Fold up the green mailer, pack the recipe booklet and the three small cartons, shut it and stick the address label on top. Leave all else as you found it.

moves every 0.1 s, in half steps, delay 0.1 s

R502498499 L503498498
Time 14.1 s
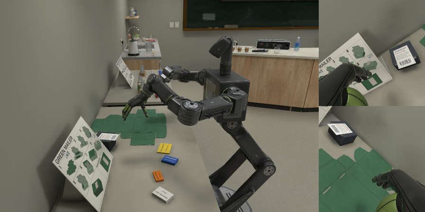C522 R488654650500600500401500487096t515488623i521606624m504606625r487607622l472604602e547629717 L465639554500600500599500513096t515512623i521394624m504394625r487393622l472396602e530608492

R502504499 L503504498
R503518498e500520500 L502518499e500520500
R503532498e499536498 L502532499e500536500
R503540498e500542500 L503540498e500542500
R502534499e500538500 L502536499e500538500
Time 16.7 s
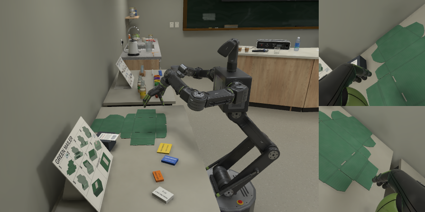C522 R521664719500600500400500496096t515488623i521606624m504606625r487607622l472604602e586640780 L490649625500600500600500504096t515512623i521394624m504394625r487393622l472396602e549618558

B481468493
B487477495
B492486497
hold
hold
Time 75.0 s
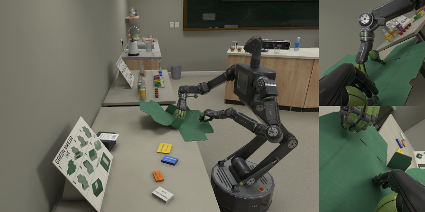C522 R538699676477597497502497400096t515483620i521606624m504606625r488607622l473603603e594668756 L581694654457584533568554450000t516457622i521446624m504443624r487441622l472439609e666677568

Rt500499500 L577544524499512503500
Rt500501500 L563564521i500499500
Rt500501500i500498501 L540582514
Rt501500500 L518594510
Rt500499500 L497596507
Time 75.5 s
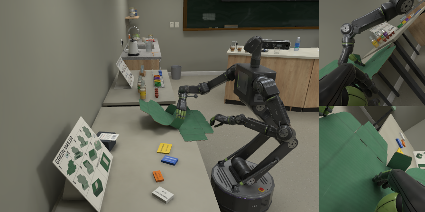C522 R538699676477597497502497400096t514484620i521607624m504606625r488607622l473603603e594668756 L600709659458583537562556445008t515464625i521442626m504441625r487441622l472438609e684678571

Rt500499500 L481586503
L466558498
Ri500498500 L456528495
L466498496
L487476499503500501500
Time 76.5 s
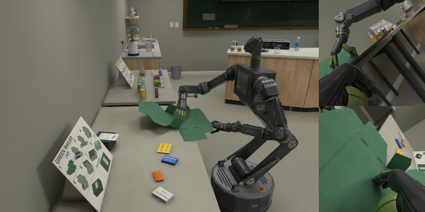C522 R538699676477597496502497400096t514483620i520605624m504606625r488607622l473603603e594668756 L594718659458582538562557446008t515465625i521442625m504441625r487441622l472439609e680681573

Ri501491502 L483446499
Ri501490503 L476448496501500502500l500501500
Ri502489503 L470450498e458484479
Rt503501501i503488503 L466452498
L460456500
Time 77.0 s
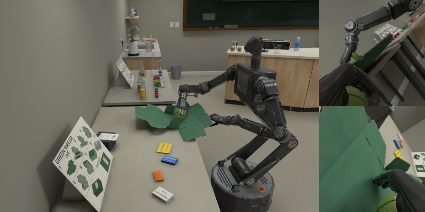C522 R538697675476597495502496400096t512481619i518604624m504606625r488607622l473603603e594667756 L589703659455580539561560447008t515465625i521442625m504441625r487441622l472439609e674678570

Rt505502501i504488503 L455458500498502497500
L455460500497502495500
Rt506502502i505488503 L453464502494502494500
L449470502494500494500l498497501
Rt507502502 L447480503494498494500l498496501
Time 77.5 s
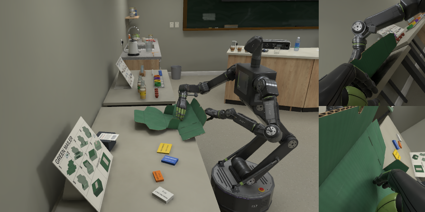C522 R538696675476597495501495400096t511481618i517603625m504606625r488607622l473603603e594667756 L579693659456582538562558447008t515465625i521442625m504441625r487441622l474442609e660675567

Rt508503502i506489503 L450488504493498493500l497495501
Rt508503502 L453496504493496493500l496492501
Rt509504502i510490503 L456502502496496493500r499494502l494491501
L463510502497498495500r499490503l494490502
Ri512490503 L473518503l493490502
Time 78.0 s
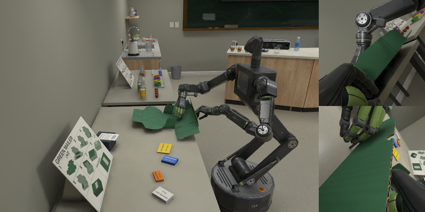C522 R536696676474597495499495400096t512479618i513601625m503606625r488607622l473603603e594667756 L569690659459585532567552448008t515465625i521442625m504441625r489451618l477446607e650676571

Rt508503502i513490503 L478522502r498487504l493489502
Rt499504503i507497500 L489524502r499492502l496494501
Rt495505503i505499500 L497522499l498497501
L498516501l499497501
Rt496503501i503498501 L498510501r499498501l500499500
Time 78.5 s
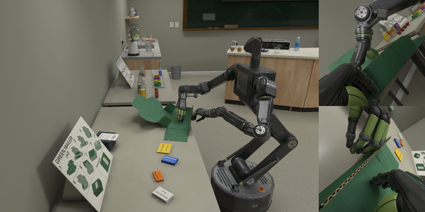C522 R538699676477597496501496400096t518485622i525596627m504606625r488607622l473603603e594668756 L565695659459586532568552448008t515465625i521442625m504441625r487438622l470434610e648677572

Rt498502501 L498506501499500498500l500501500
Ri503499500 Lr499499500l500502500
Ri502500499 Lr499500500l501503500
Ri502501499 Lt500502500i500498500m500498500r500498500l502502499
Ri501501500 L507500496l502502499
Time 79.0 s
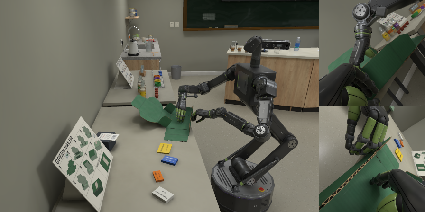C522 R538699676477597496501496400096t515488623i525597626m504606625r488607622l473603603e594668756 L565696659459586531568552447008t515465625i521442625m504441625r487439622l470435610e648677572

Rt501500500 L517496489
Ri500499500 L531492482
Ri499500500 L546490472
L546484461499500498500
Ri498500500 L540480451499498498500
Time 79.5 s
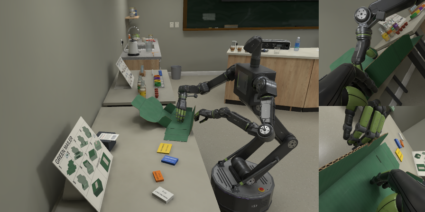C522 R538699676477597496501496400096t515488623i524598626m504606625r488607622l473603603e594668756 L571695655460586531568551447012t515467625i521440625m504439625r487437622l472437609e654674568

Ri498500500 L521474434499494498500
Ri497500499 L506468417498492497500r500501499
Ri498500500 L494464409496492498500r500502499
Ri498499500 L485464410496492498500
Rt502500500i498497501 L466466422496492498500
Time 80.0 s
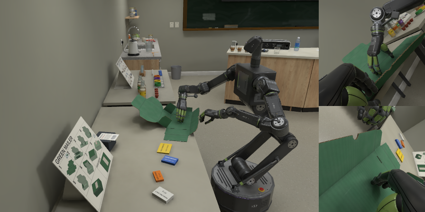C522 R538699676477597496502496400096t514487623i521598626m504606625r488607622l473603603e594668756 L576687635459587527571549450012t515467625i521440625m504439625r487438622l472437609e664655554

Ri499498500 L445466433497492499500
Rt502501500 L430468443499492498500
L420470447499492498500
Ri499496501 L416472452497492499500
Ri499495501 L417474456497492499500
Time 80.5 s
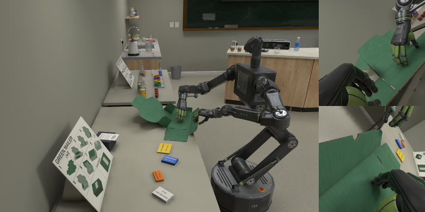C522 R538699676477597496502497400096t515487622i520598626m504606625r488607622l473603603e594668756 L559679616459588523576547455012t515467625i521440625m504439625r487439621l472437609e659644551

Rt501502500i499494502 L414486470497492499500
Ri500495501 L410500487496490498500
Rt501502500i500496501 L407514503496490498500
Rt501503500i500498500 L405524516496488500500
Rt502504501 L404530521496488500500
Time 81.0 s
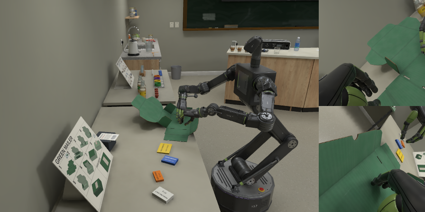C522 R538699675477597496502497400096t516488622i520597626m504606625r488607622l473603603e594668756 L534677610459590517580544460012t515467625i521440625m504439625r487439621l472437609e641652558

Rt501504501 L404530521494488499500e417520559
Ri500496501 L406530520494488499500
Rt500503501 L409532521497488499500
L427544519497490499500
Ri500497501 L448552515496492500500
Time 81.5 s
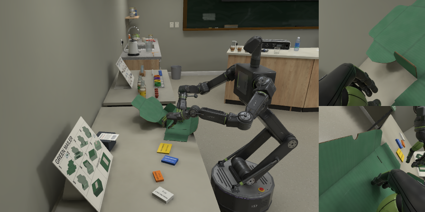C522 R538699676477597497502497400096t516489622i521598626m504606625r488607622l473603603e594668756 L508686615460591510585542467012t515467625i521440625m504439625r487439621l472437609e618657575

L473552510
Rt499503500 L493542504
L503530501
Ri500498500 L503516501
Rt499502501i500499500 L503508501
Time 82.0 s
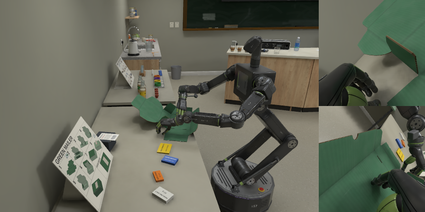C522 R538699676477597497502497400096t516490622i521598626m504606625r488607622l473603603e594668756 L501698617459591507586541469011t515466624i521440625m504439625r487439621l472437609e613660584

hold
Ri500499500 Lt500502500
Lt500503500
Rt500502500
Lt499504501
Ri500498500
Lt499505502
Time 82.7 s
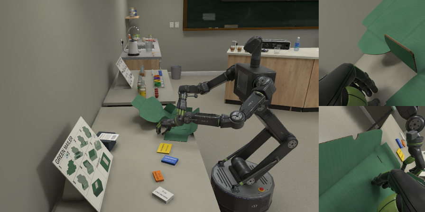C522 R538699676477597497502498400096t515491623i520599626m504606625r488607622l473603603e594668756 L501698617459591507586541469010t515465624i521440625m504439625r487439621l472437609e613661584

hold
Ri500497501
Lt500505501
Ri500496501 Lt500506501
Ri501495501
Ri501494501
Lt500506501
hold
Lt500507502
Ri500494501
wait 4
Lt499507501
hold
Lt499508501
hold
Rt501502500
hold
hold
hold
Ri500494502 Lt500508502
hold
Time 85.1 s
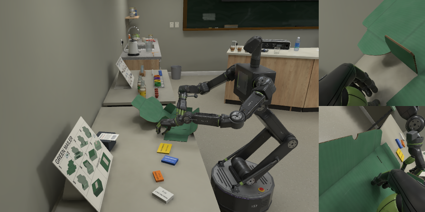C522 R538699676477597497502497400096t515491622i521597626m504606625r488607622l473603603e594668756 L500698617458591507585542469012t515466624i521440625m504439625r487439621l472437609e613661584

R501502502
R501496502i500495501
R501488502i500496500 L506508498
R499482503t500498501i500499500 L511508498500498500500
R499484503t499496500i500508498 L522510498502494499500
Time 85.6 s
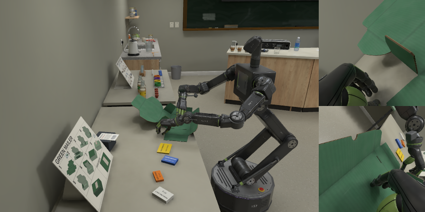C522 R538698676478597497502497400092t516492622i521592627m504606625r488607622l473603603e594667756 L500698617458591507585542469012t515466624i521440625m504439625r487439621l472437609e613661584

R500492504500498500500t499496500i501512497 L533508495501492497500
R498496508502496499500i500510497 L540508496499490498500
R496496512501494497500 L546508494499488498500t500509501
R495498515501494497500 L550510496499486498500t500509501
R496498517502494499500i500501500 L550508496499486498500t500510501
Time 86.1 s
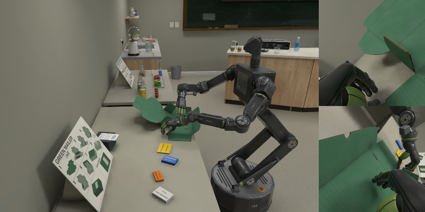C522 R537696678479598497505498400096t515487623i521605624m504606625r488607622l473603603e593666756 L509698616458591504588542477011t515466624i521440625m504439625r487439621l472437609e620666580

R497498514502496499500 L551508498499486498500
R498498508502496499500 L549508499500484500500
R499500506 L547508498502484499500t501509502
L543508501501486497500
L534508502499490498500
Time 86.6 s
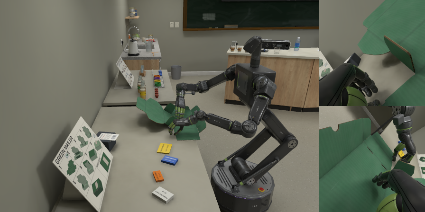C522 R536696681480598497509499400096t515487623i521606624m504606625r488607622l473603603e593665757 L521698615457591498590542490012t515467624i521440625m504439625r487439621l472437609e631673578

L524508501499494498500
L514508500499496498500
Lt500508502
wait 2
L504508500
hold
R504496500
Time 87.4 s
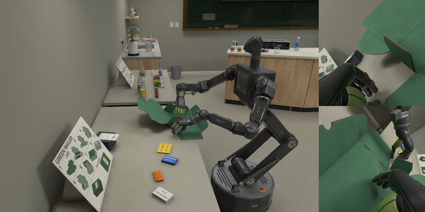C522 R536696681480598497508499400096t515487623i521606624m504606625r488607622l473603603e593665757 L525698615458591496591542493012t515466624i521440625m504439625r487439621l472437609e634676578

R506494501
hold
Lt500509503
hold
hold
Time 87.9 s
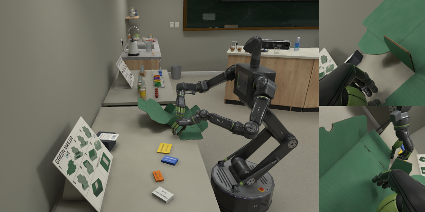C522 R537696681480598497508499400096t515487623i521606624m504606625r488607622l473603603e593665757 L525698615458591496591542493011t515466625i521440625m504439625r487439621l472437609e634676578

Lt500510501
hold
hold
Lt499510501
hold
hold
Lt499510502
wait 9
Lt499509502
hold
hold
hold
hold
hold
hold
hold
Lt499510501
Lt499507501i500501500m500501500r500501500l500501500
R500500500 L503502498t500499500i500502500r500503500l500502500
R497504499498502501500 L502492499t501491498i500505499m500502499e496490493
R497510499 L505478497500502500500t501484495i500508497m500504498
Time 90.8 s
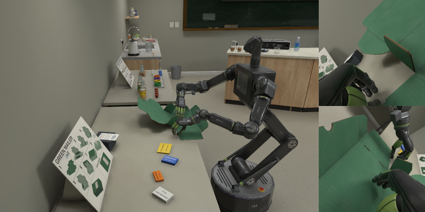C522 R537696681480598497508499400096t515487623i521606624m504606625r488607622l473603603e593665757 L525698615458591496591541493010t515466624i521441625m504440625r487440621l472438609e634676578

R497516499498502501500 L512464492502504499500t501483494i500508497m500505498
R498520501 L536466486501508494500t499506502i500497501m500500501
R501522502 L569478482502516492500
R502522503 L591490479504522488500
R502528503t501502501 L598496479505524485500
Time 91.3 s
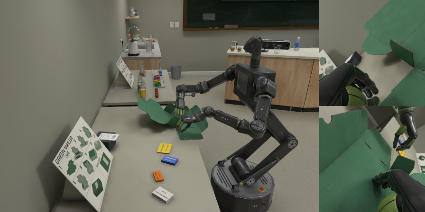C522 R536699680478598497507498400096t514486622i521605624m504606625r488607622l473603603e594666757 L536691611462593501592537485005t515462624i521443625m504442625r487442621l472439609e639669569

R500528504t501503501 L600500481503526486500
Ri501501500m501501501 L600504485501526487500
Rt502504502 L598510494500528486500
Ri502501500 L599516503499530487500
Rt503505502m501502501 L598522508497530488500
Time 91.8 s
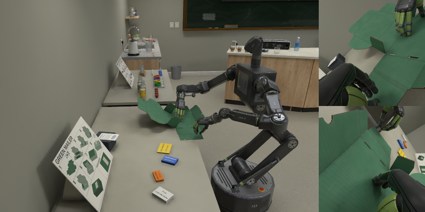C522 R536699680478597496507497400096t514486622i521605624m504606625r488607622l473603603e594667757 L565693607475596509589526463007t515464624i521442625m504442625r487442621l472439609e659651553

L596526512497530488500
Rt503505502 L587534525498530494500
Rt503505502i501501499 L581544541502530499500
R500530504t503506502m501502500 L565548556504526502500
L547546569507522507500
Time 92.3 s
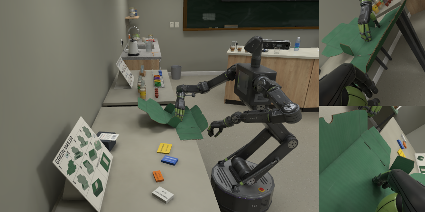C522 R536699680478597496507497400096t514486622i521605624m504606625r488607622l473603603e594667757 L590702613483598513576522439007t515464624i521442625m504442625r487442621l472439609e671634548

Rt504506502 L529538586511516510500
Rt504507502i501503499 L512526597513506513500
L501514604515502516500
Rt504508503i501503499 L494508604515500516500
Ri501503499m501503500 L488504603516500518500
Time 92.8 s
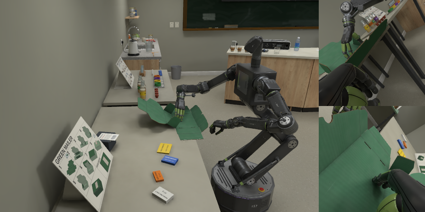C522 R536699680477597496507498400096t514486622i521605624m504606625r488607622l473603603e594667757 L596710639472592526566538436007t515464624i521442625m504442625r487442621l472439609e672654553

Rt504508503 L486500600520500520500
Rt504508502 L486498581519500519500
L486498556513500513500
L490500533507500507500
Rt505507503i500499500m500501501 L496502512
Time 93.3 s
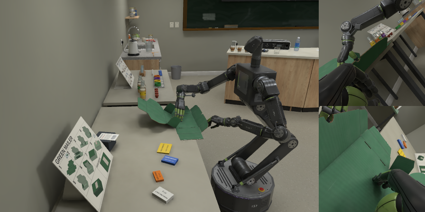C522 R536700681477597496507497400096t515488622i522608624m504607625r488607622l473603603e594667757 L593709661459582540559557443007t515464624i521442625m504442625r487442621l472439609e676679570

hold
hold
hold
L496498500
L487496499
R501532502i500498501 L480492499
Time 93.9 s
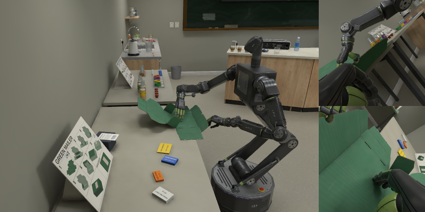C522 R536699680477597496507498400096t514487623i521607623m504607625r488607622l473603603e594667757 L593709662458582540559558443007t515464624i521442625m504442625r487442621l472439609e676680572

R501534502 L470482498501500502500
R502536503i500496501 L466472498503500501500
Rt506509503i500496501 L463466498503500501500
Ri500495501 L461460499
Ri500494502 L460458500
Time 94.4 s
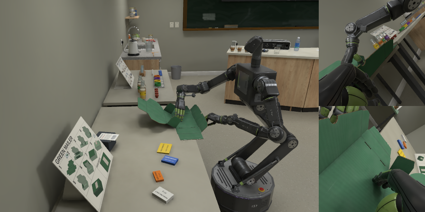C522 R536699680477597496507497400096t514487623i521606624m504606625r488607622l473603603e594667757 L586703661458581541558559444007t515464624i521442625m504442625r487442621l472439609e669680571

Ri500493502 L460458500499500498500
Rt507510503i500491502 L456462502496500498500
Ri500490502m501502500 L453466502496500498500
R500536504t507511503i500489503 L451472501497498495500l499498501
Rt507512503i500488503 L451478501497498495500l498497501
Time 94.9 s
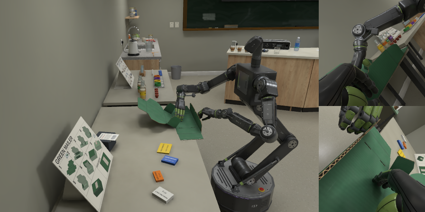C522 R536699680477597496507497400096t514486622i521605624m504605626r488607622l473603603e594667757 L575693662458582540559558444007t515464624i521442625m504442625r487442621l474441609e656678571

Ri500487503m501503500 L453488502494496494500l497496501
Rt507513504i500487503 L456496502494494494500l496495501
Rt507514504 L462502501497494495500r500498501
Rt508515504 L468508499497494495500l496496501
Rt508515504 L476518499r500497501
